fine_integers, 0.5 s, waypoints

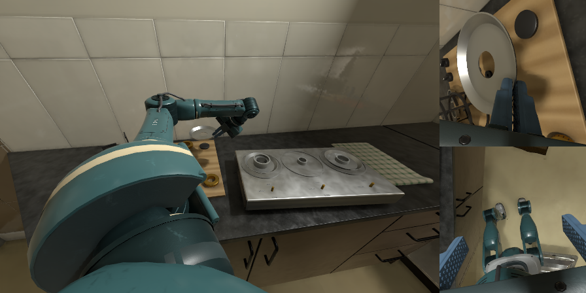R 403 -107 479, 0 0 -100, 0 -100 0, 110. L 353 601 159, -36 59 -72, 38 -62 -69, 4. Base. Head 60 34. Camera 73 77 497, 41 72 -56, 87 -50 0
40266,-10732,47924,31412,-23,12,11000,35349,60145,15878,-23030,-6481,2629,385,0,0,0,10508,5991

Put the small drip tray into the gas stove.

40268,-10736,47918,31419,-19,7,11000,46070,47194,15987,-23806,163,-36,0,4,-4,3,10504,5992
